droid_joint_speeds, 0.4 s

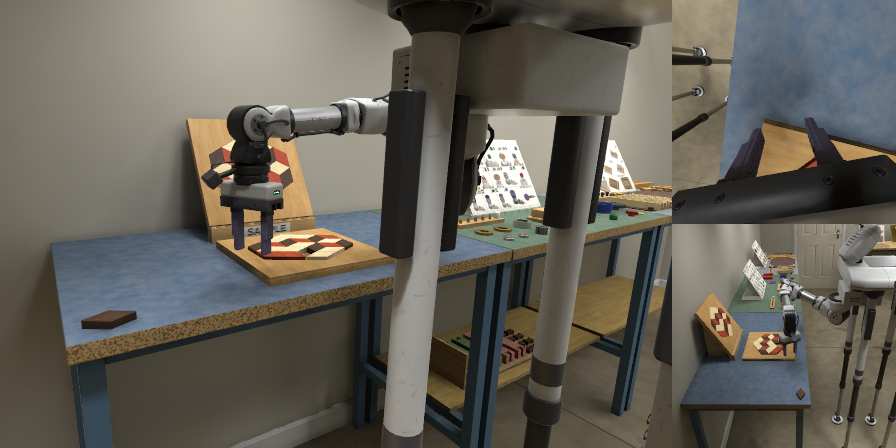R joints 37 105 -83 135 -74 85 -21, 524 179 78, 0 0 -100, 87 49 0, 52. Torso joints 627. Base. Camera -232 492 300, 81 -54 -21, -55 -84 2

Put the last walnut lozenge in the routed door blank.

[-0.74, 0.07, -0.13, -0.35, 0.01, -0.05, 0.40, 0.53, 0.000, 0.000, 0.000, 0.000]
